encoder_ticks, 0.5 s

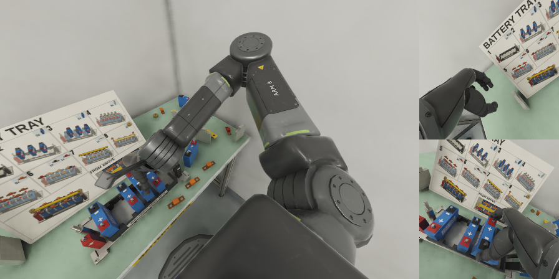R joints 113 34 -115 136 48 -64 115, 371 -32 109, -3 24 -97, 99 12 0, 90, tips 15 -4 124, 24 101 125, 6 101 125, -10 43 56, -22 42 51. L joints 75 74 -50 118 71 -84 40, 456 341 216, 0 0 -100, -100 0 0, 36, tips 15 -21 124, 24 -72 125, 6 -72 126, -10 -40 66, -21 -39 59. Torso joints 262. Base. Head -42 45. Camera 85 -53 530, 48 -47 -74, -67 -74 5
3331,2431,737,3601,2594,1322,3352,90,15,-4,124,24,101,125,6,101,125,-10,43,56,-22,42,51,2905,2889,1475,3391,2860,1097,2502,36,15,-21,124,24,-72,125,6,-72,126,-10,-40,66,-21,-39,59,262,0,0,2048,1571,2561

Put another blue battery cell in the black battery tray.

3320,2474,738,3581,2635,1390,3313,76,17,40,121,22,74,126,6,78,124,-10,43,56,-21,41,52,2905,2888,1474,3392,2859,1096,2503,36,15,-22,124,24,-72,126,6,-72,126,-10,-40,65,-21,-39,59,263,0,0,2048,1573,2561
